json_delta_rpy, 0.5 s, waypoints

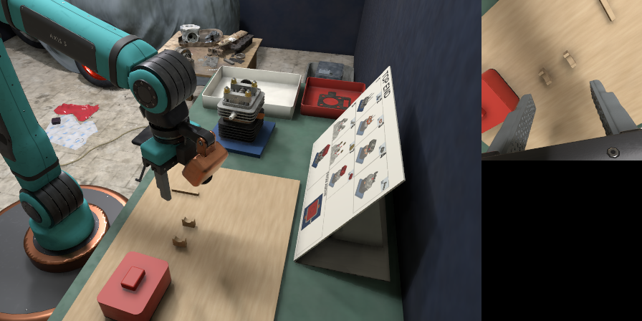R 476 -300 933, 0 1 -100, 68 73 1, 60. Camera 543 -861 1442, 8 77 -63, 100 -10 0

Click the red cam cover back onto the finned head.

{"arm": {"position": {"x": -77.6, "y": -144.2, "z": -46.7}, "rotation": {"roll": -0.8, "pitch": 0.3, "yaw": 17.4}}}
